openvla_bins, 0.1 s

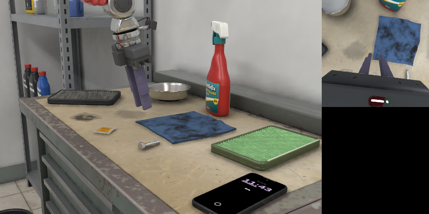R -49 -11 1029, 20 91 37, 52 22 -83, 29. Camera 1216, 0 -96 -26

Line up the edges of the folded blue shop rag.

128 128 128 128 128 128 57
